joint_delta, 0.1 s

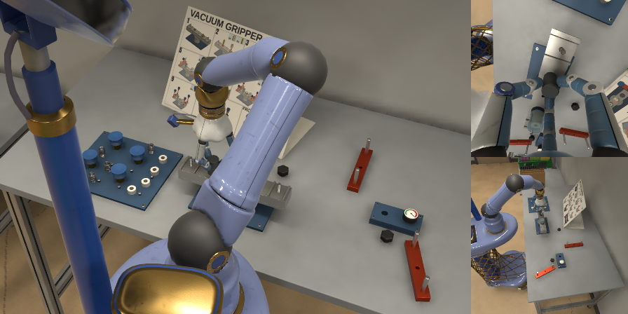R joints -135 -41 -115 117 -47 54 74, 455 42 133, -1 0 -100, 89 -46 -1, 29, tips 0 -21 146, 21 10 146, -20 11 146. Torso joints 573. Base. Camera -602 -137 1145, 73 9 -68, 13 -99 1

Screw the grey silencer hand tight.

R500500500500500500500508t500493500i504504500m495503500
